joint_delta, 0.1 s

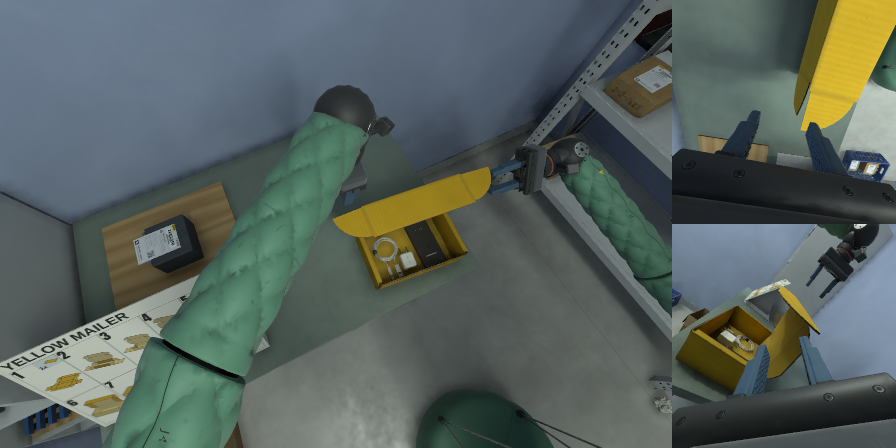R joints 23 22 -13 88 -69 74 -129, 806 -141 996, 7 100 0, 58 -4 81, 38. L joints 91 41 -95 89 88 -83 -46, 892 224 1106, 7 0 -100, -100 7 -7, 58. Torso joints 804. Base. Camera 598 350 1655, 37 -13 -92, -40 -91 -3

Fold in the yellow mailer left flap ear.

R495498510516493503426500 B500500500
